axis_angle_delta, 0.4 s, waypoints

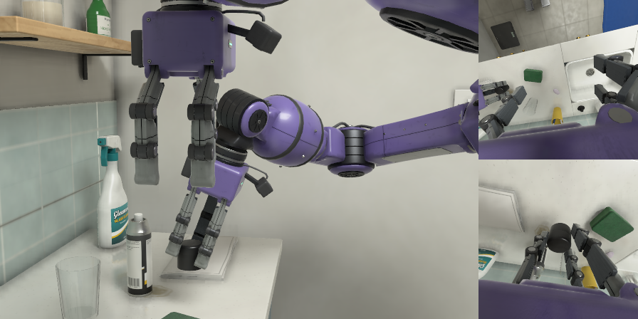R 651 -154 113, 34 0 -94, 1 100 0, 41. L 576 148 299, 0 0 -100, 0 100 0, 128. Camera 448 661 395, 15 -98 -15, -99 -15 1

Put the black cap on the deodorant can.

right position: 2.4 -1.0 8.8; rotation: -0.99 -0.13 -0.06 0.3; gripper: 3.2
left position: 0.0 0.0 0.0
